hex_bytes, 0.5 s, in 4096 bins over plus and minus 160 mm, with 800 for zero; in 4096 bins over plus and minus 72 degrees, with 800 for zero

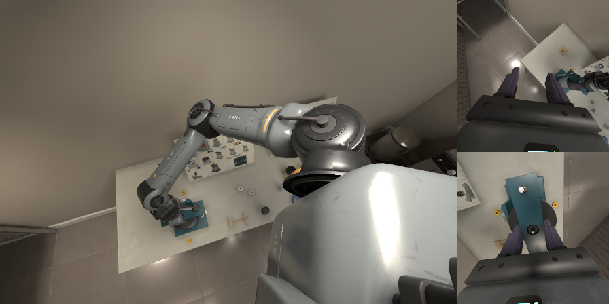R -211 825 92, 0 100 -2, 29 -2 -96, 44. L -346 541 -185, -49 81 33, 56 0 83, 55. Camera 1049, 0 90 44, 100 0 0

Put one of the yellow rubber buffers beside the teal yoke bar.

7FC8008018077FF80057F8008008008008008006AE
